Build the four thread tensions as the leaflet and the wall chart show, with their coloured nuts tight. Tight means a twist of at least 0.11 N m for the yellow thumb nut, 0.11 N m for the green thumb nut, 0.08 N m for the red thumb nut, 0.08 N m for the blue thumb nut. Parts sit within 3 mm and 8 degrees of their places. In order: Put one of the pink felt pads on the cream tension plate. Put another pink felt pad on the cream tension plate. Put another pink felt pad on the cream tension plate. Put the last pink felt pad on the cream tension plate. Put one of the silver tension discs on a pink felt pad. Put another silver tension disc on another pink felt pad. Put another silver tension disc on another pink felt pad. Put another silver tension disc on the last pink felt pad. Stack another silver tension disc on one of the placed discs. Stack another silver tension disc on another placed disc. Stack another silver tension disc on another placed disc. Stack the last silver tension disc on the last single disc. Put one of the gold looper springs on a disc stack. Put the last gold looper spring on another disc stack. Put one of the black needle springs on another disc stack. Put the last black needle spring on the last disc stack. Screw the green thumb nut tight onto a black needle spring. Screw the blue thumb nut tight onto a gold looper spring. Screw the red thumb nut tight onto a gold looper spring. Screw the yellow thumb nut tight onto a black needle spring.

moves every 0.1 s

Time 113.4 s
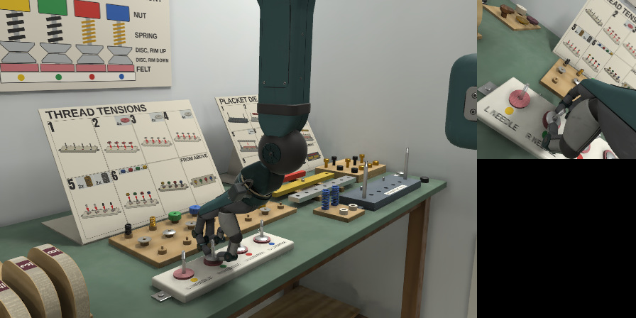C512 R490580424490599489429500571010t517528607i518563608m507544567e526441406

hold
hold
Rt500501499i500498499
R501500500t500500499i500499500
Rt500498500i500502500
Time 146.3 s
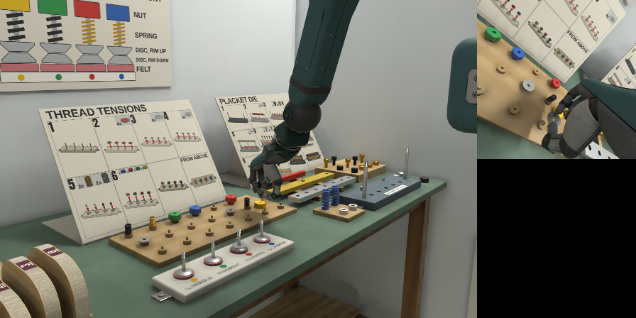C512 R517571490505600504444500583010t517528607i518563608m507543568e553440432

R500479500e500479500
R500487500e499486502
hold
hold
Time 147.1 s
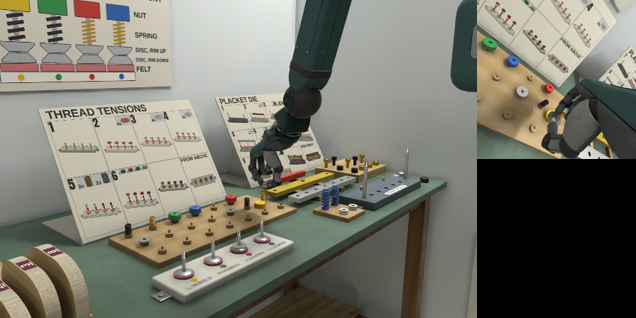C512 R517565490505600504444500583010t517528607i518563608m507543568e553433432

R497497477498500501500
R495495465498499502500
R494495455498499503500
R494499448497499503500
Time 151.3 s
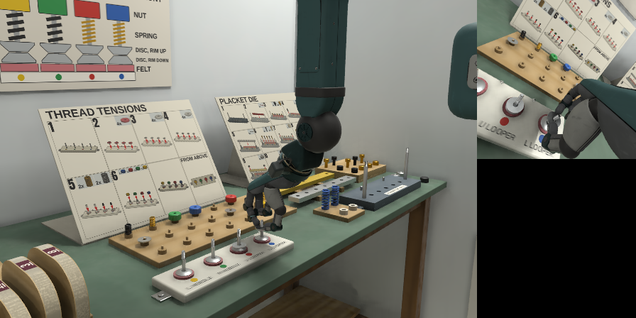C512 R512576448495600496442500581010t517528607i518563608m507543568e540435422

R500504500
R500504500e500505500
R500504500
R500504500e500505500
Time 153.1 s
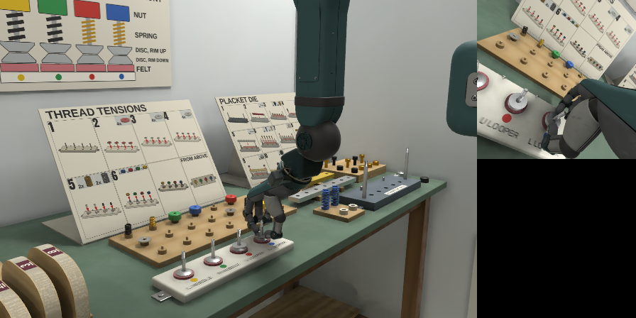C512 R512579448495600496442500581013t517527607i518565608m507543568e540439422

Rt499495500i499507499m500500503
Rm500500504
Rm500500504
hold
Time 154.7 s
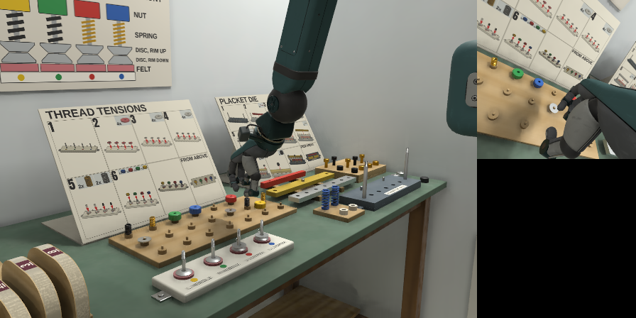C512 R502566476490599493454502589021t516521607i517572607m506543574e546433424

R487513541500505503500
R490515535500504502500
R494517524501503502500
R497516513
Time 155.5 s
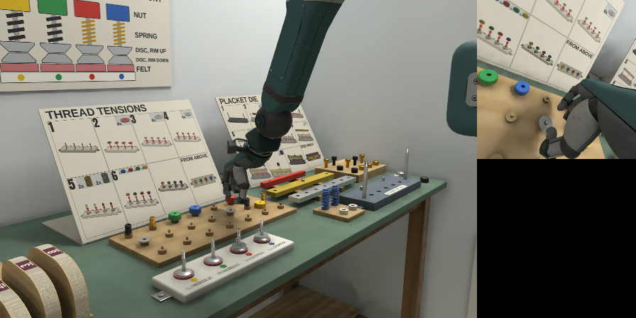C512 R497574489487599494459500591021t516521607i517572607m506543574e546448429

hold
R500506499
R499511498
R498512499
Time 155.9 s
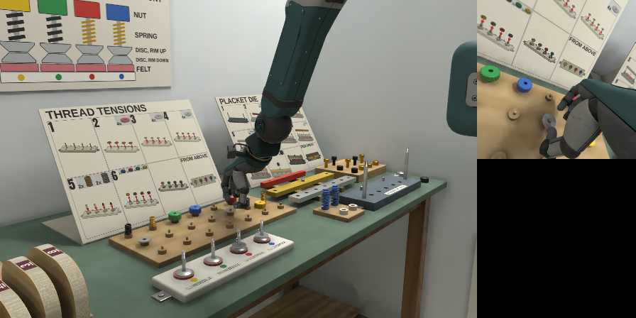C512 R497577489487599494459500591021t516521607i517572607m506543574e545450430

R498510500
R499508499
R500506499
R500503500
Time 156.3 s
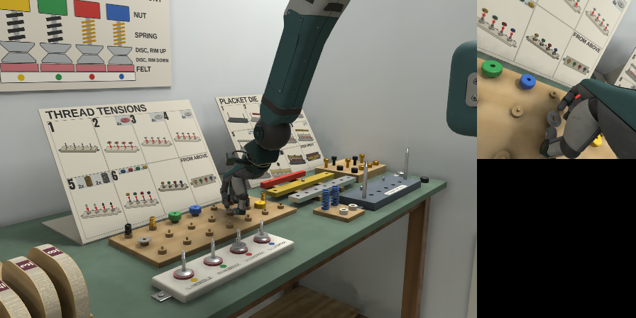C512 R497581489487599494459500591021t516521607i517572607m506543574e545453430

hold
R500500500
hold
R500500500500500500500
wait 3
Rt501505499i501495500
hold
Ri501495500
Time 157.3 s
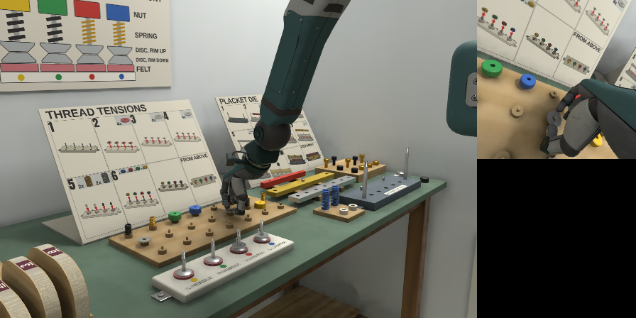C512 R496581489487599494459500591015t517525606i517568607m506543574e545454430

Rt500502500i500495500
Ri500495500
Rt500502500i500495500
Rt501503500i501495500
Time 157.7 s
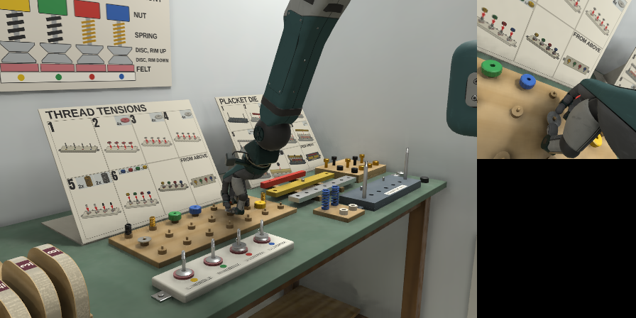C512 R496581489487599494459500591011t517527606i518563608m506543574e545454430

Rt500500499i500499500
Rt500501499i500498499m500500498
Rm500500497
Rt500503500i500497499m500500497
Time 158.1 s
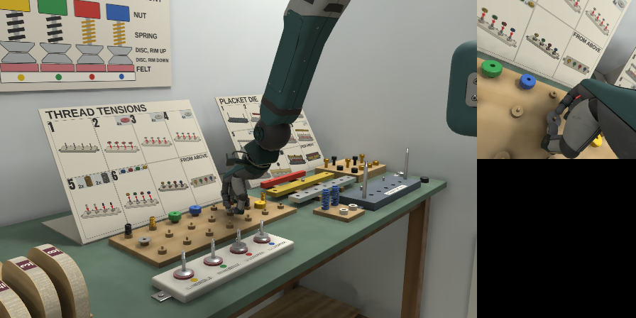C512 R496581489487599494459500591010t517527606i518562608m506543572e545453430

Rm500500497
Rm500500497
Rt500502499m500500497
hold
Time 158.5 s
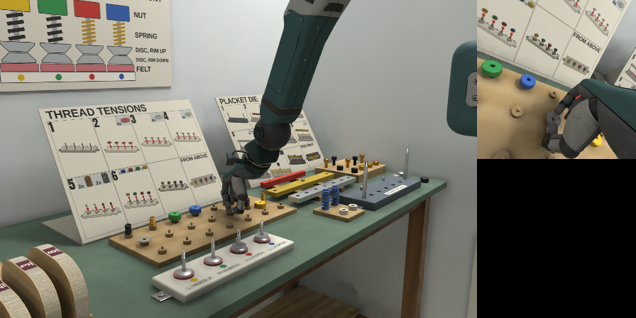C512 R496580489487599494459500591010t518529607i518563608m507543568e545453430

R500499500
R500493500e500493500
R500487500e500487500
R500486500e500486500
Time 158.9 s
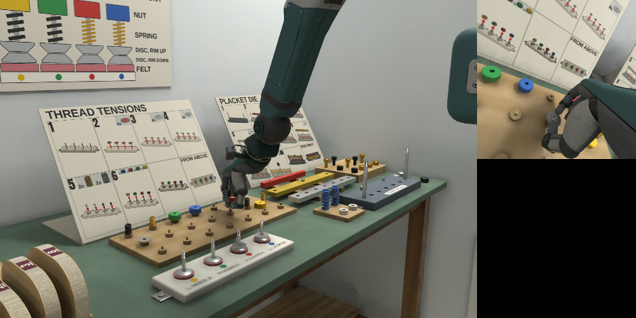C512 R496577489487599494459500591009t518529607i518563608m507543568e545450430

R500492500
hold
hold
hold
hold
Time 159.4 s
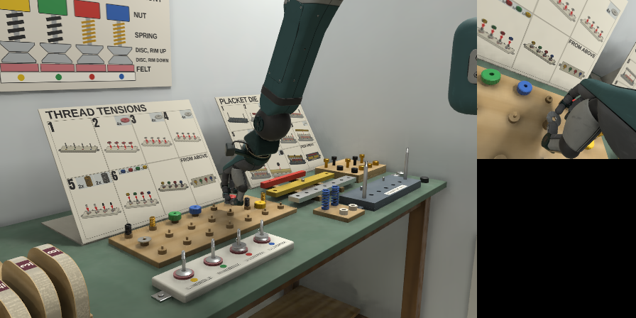C512 R496576489487599494459500591009t518529607i518563608m507543568e545448430

R500495490500499500500
R499491478500497500500
R498486466500496500500
R497484457499495499500
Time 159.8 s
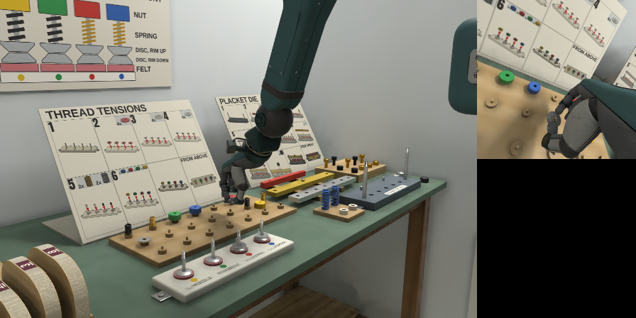C512 R496572480487599494456500590009t518529607i518563608m507543568e543442427

R495484452498494499500
R493485450498493499500
R493488447499492499500
R494491444499491500500
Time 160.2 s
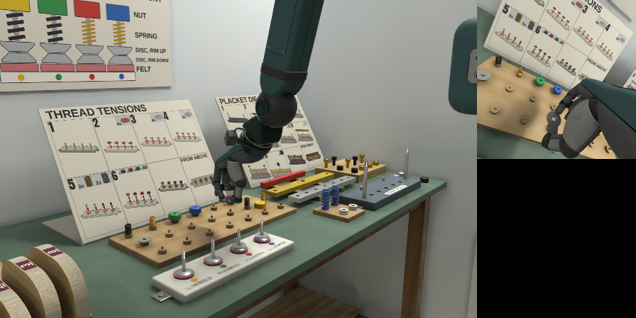C512 R494566459489599491447502585009t518529607i518563608m507543568e539431419

R494496442500491500500
R494501442500490500500
R493506445500490501500
R493508452500491501500
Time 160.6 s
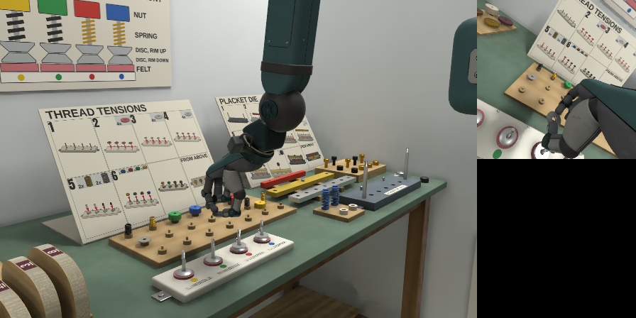C512 R492566435490599490435501576009t518529607i518563608m507543568e532427410

R494509463500493501500
R496509474500495501500
R498505485500497500500
hold
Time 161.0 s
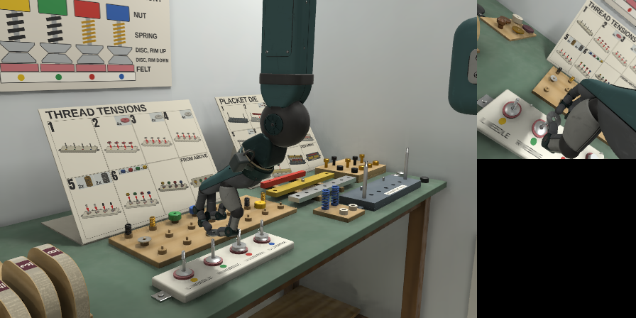C512 R490569424490599490429500571009t518529607i518563608m507543568e528430405

R499500499
hold
hold
hold
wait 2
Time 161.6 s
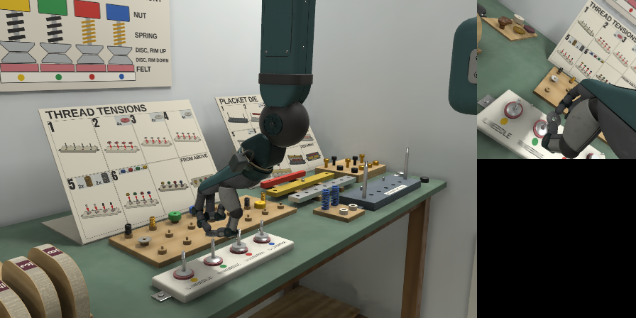C512 R490569424490599490429500571009t518529607i518563608m507543568e527430405

R500501500
R500502500
hold
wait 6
R500501500
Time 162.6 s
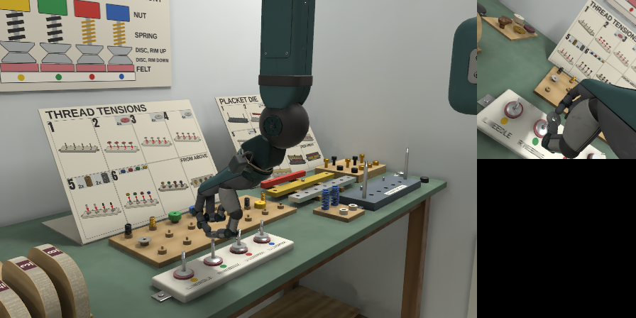C512 R490569424490599490429500571009t518529607i518563608m507543568e527430405

hold
R500502500
R500502500
R500503500e500503500
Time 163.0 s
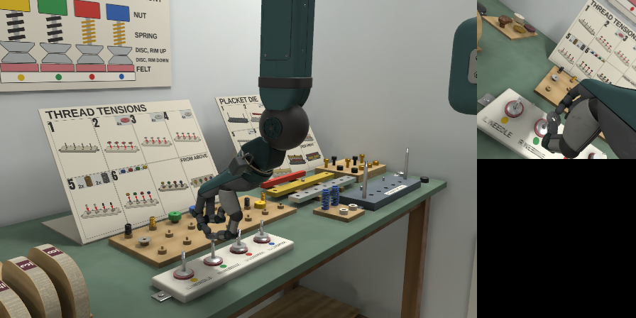C512 R490570424490599490429500571009t518529607i518563608m507543568e527431405

R500503500
R500503500e500503500
R500503500e500504500
R500504500e501505500
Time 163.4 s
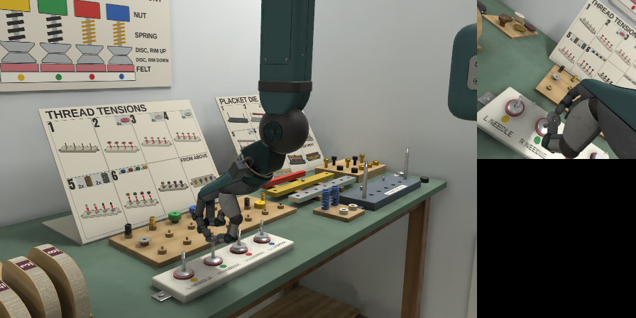C512 R490572424490599490429500571009t518529607i518563608m507543568e527433405

R500504500
R500505500e500505500
R500505500e500505500
R500505500e500505499
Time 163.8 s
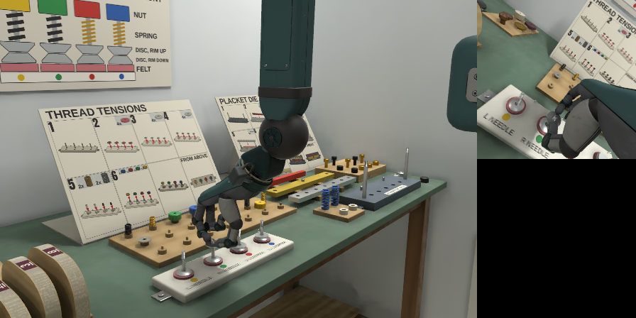C512 R490574424490599490429500571009t518529607i518563608m507543568e527435405

R500505500e500505500
R500505500e500505500
R500505500e500505500
R500504500
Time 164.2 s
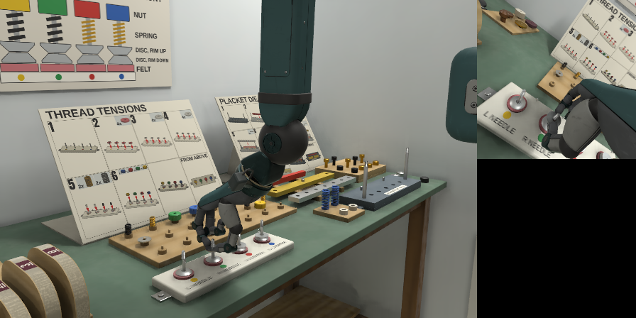C512 R490576424490599490429500571009t518529607i518563608m507543568e527437405

R500504500e500504500
R500504500e500505500
R501504500e500504499
R500503500
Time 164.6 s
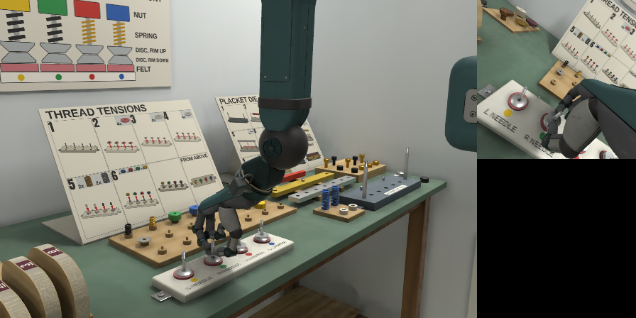C512 R490578424490599490429500571009t518529607i518563608m507543568e527439405

R500503500
R500503500e500503500
hold
R500501500
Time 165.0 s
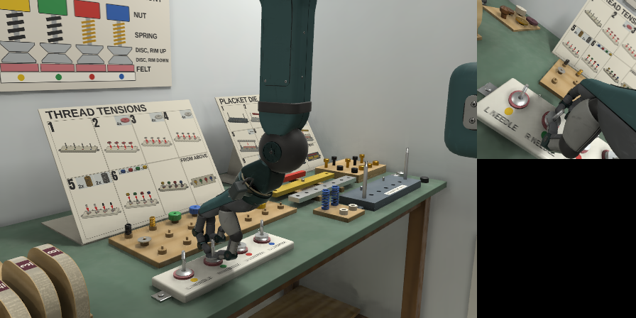C512 R490579424490599490429500571009t518529607i518563608m507543568e527440405

hold
hold
hold
Rt499501499i500498499
Rt499500500i500499500
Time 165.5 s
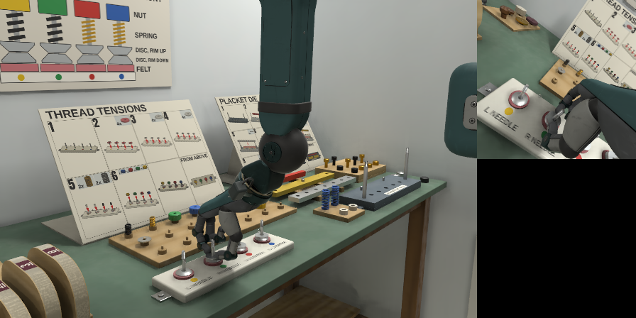C512 R490579424490599490429500571009t518529607i518563608m507543568e527440405

Rt500498500i500502500
Rt500495501i500504500
Rt500492500i499509500m500500501
Rt499495500i499508499m500500503
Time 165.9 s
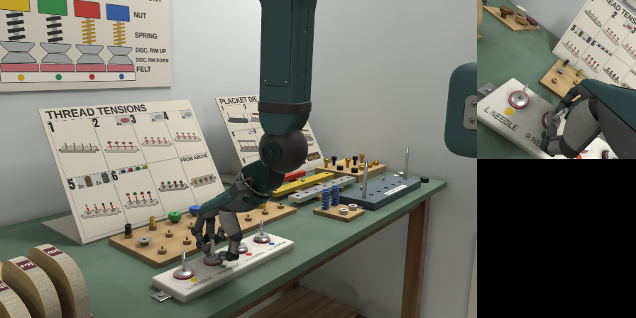C512 R490579424490599490429500571017t517524607i517568609m507543568e527440405

Rt499498499i499505499m500500505
hold
Rm500500503
hold
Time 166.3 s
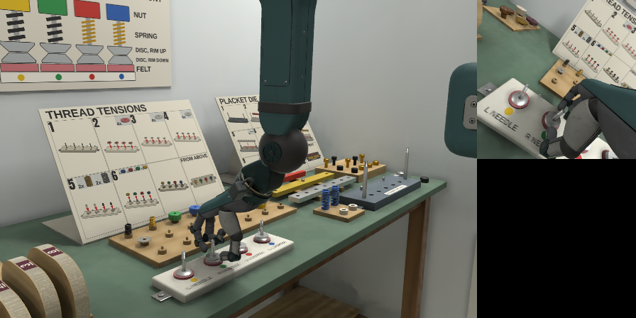C512 R490579424490599490429500571021t516522606i517572608m507543573e527440405

R500496500
R500485499
R497476501
R489471506499501501500
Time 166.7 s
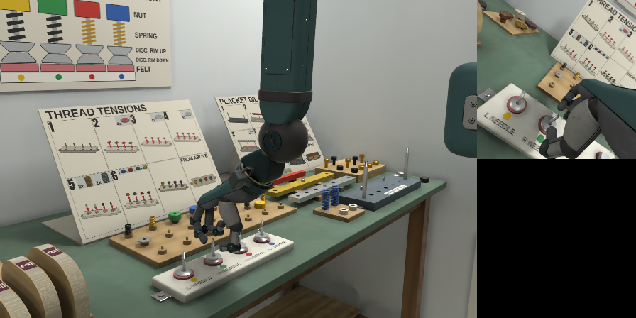C512 R489574424490599490429500571021t516522606i517572608m507543574e529435404

R478472513499502501500
R465481522498503501500
R456492527498504502500
R454501528498504502500
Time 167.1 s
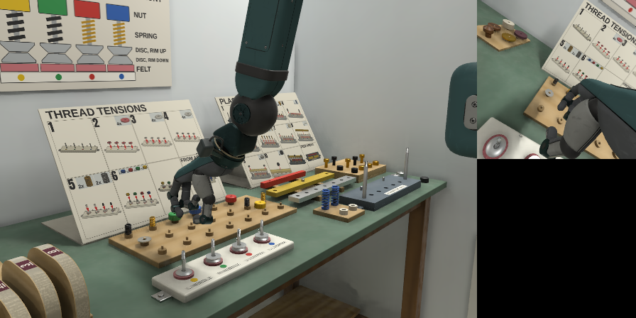C512 R476565432487598487432500574021t516522606i517573608m507543574e530432403

R456506527498504503500
R459511525498504503500
R466516521499503503500
R478519514500502502500
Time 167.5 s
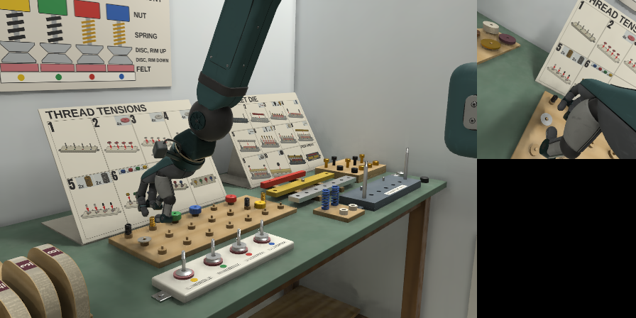C512 R458570443483597485436501577021t516522606i517573608m507543574e526444406

R489517507
R497509503
hold
hold
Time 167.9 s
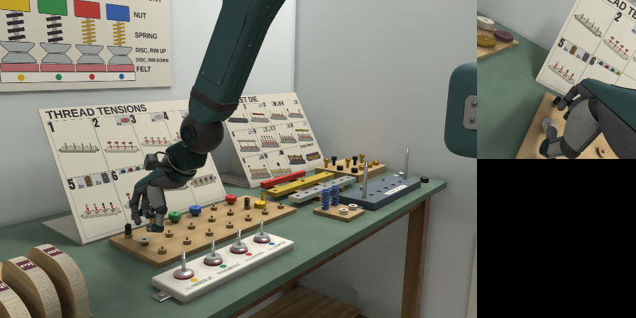C512 R455574445482597485437500577021t516522606i517573608m507543574e524449407

R500500500
R500502500
R500507501
R500511502
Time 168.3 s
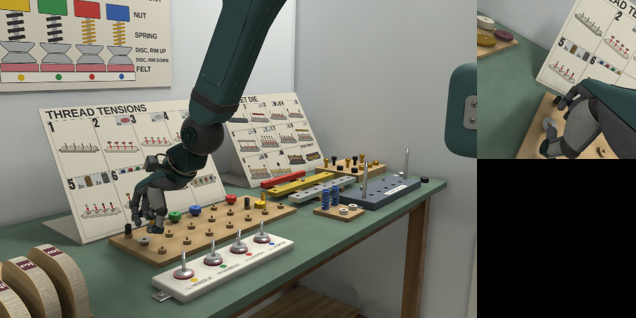C512 R455575445482597485437500577021t516522606i517573608m507543574e524450407

R500511501
R500509501
R500508500
R500506500
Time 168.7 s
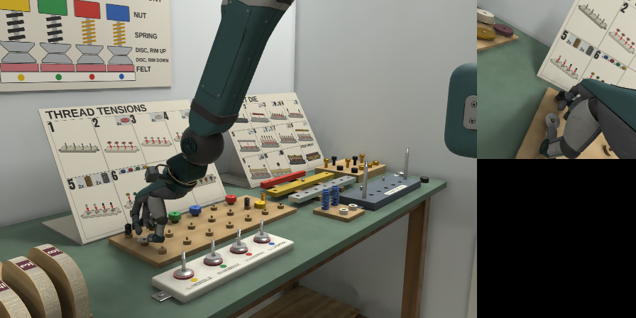C512 R455580445482597485437500577021t516522606i517573608m507543574e523454407

R500502500
hold
hold
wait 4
Rt501505500i501495500
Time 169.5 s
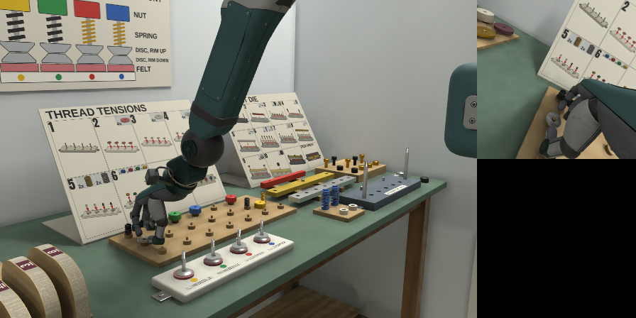C512 R455580445482597485437500577021t516522606i517573608m507543574e523455408

hold
Ri501495500
Ri500495500
Rt500501500i500495500
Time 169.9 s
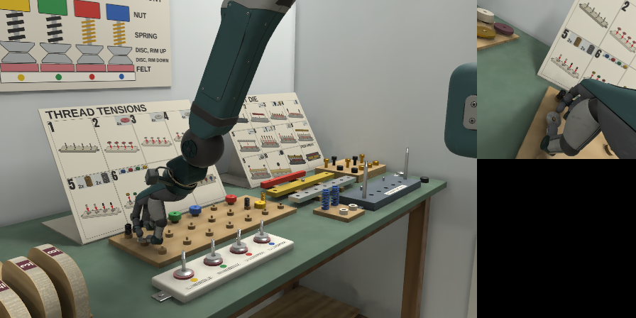C512 R455580445482597485437500577013t517527606i518566608m507543574e523455408

Rt500502500i500495500
Rt500503500i500495500
Rt500500499i500499499
Rt500501499i500498499m500500498
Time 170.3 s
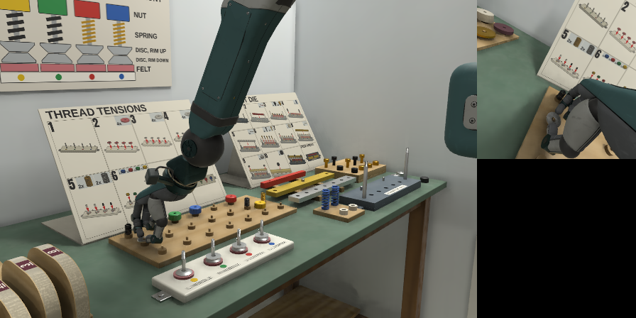C512 R455580445482597485437500577011t517527607i518563608m507543574e523455408

Rm500500497
Rt500503499i500497499m500500497
Rm500500497
Rm500500497
